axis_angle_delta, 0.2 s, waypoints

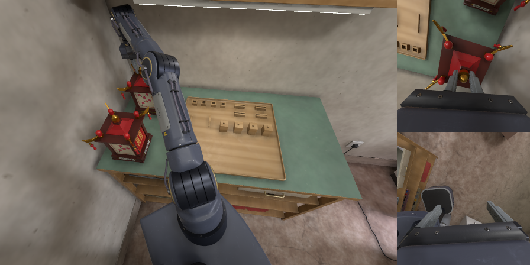R 342 -463 348, 0 0 -100, 0 -100 0, 110. L 93 811 237, 0 0 -100, -91 40 0, 26. Base. Head 62 55. Camera 5 65 723, 27 51 -82, 88 -47 0

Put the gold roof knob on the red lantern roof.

right position: 0.0 0.0 0.0; rotation: 0.87 0.50 -0.01 0.1
left position: -0.1 0.0 -0.2; rotation: 0.58 -0.29 -0.77 0.3; gripper: 0.0
base: 0.0 0.0 0.0
